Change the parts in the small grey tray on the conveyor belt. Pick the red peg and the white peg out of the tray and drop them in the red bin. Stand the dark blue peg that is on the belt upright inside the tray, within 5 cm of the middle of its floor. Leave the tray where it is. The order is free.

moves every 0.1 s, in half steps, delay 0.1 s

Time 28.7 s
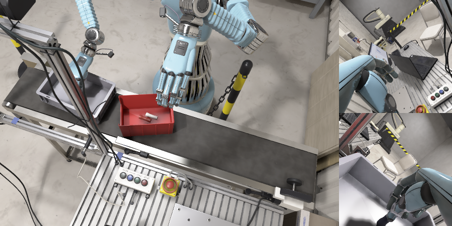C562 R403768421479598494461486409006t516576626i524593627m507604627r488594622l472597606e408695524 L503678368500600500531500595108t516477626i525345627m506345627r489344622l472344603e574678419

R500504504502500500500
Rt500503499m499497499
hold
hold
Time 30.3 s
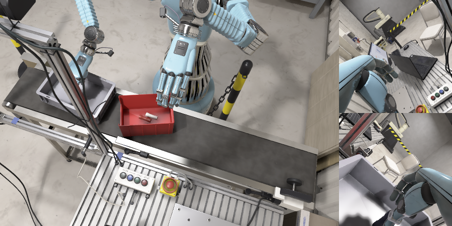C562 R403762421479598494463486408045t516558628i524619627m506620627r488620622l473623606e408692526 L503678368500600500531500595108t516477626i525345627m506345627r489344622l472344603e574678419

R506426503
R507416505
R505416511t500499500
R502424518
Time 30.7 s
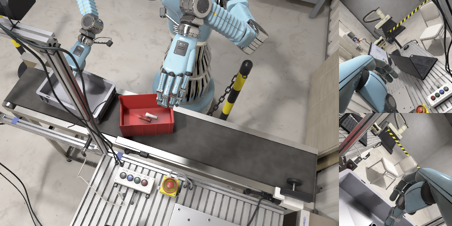C562 R404745422479598494463486408043t516560627i524620627m506620627r488621622l473623606e410688532 L503678368500600500531500595108t516477626i525345627m506345627r489344622l472344603e574678419

R501438520
R501454520
R500476512
hold
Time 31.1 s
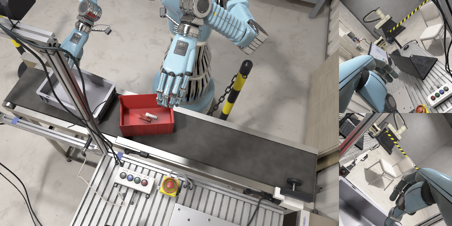C562 R404735426479598494463486408044t516559627i524620627m506620627r488621622l473623606e412685537 L503678368500600500532500595108t516477626i525345627m506345627r489344622l472344603e574678419

hold
hold
hold
hold
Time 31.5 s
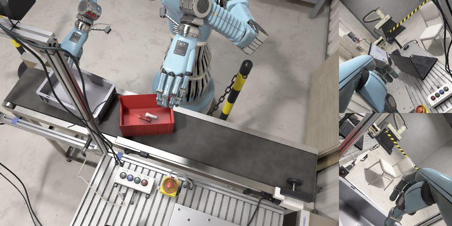C562 R404735426479598494463486408044t516559627i524620627m506620627r488621622l473623606e412685537 L503678368500600500531500595108t516477626i525345627m506345627r489344622l472344603e574678419

hold
hold
hold
hold
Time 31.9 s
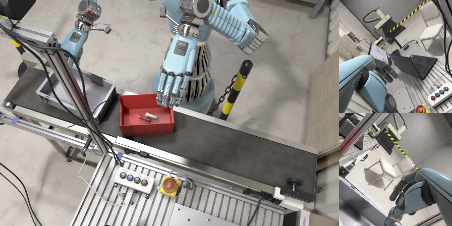C562 R404735426479598494463486408044t516559627i524620627m506620627r488621622l473623606e412685537 L503678368500600500531500595108t516477626i525345627m506345627r489344622l472344603e574678419

hold
hold
hold
hold
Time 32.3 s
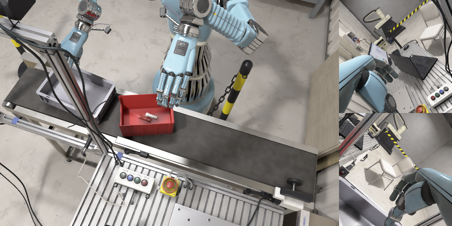C562 R404735426479598494463486408044t516559627i524620627m506620627r488621622l473623606e412685537 L503678368500600500531500595108t516477626i525345627m506345627r489344622l472344603e574678419

done
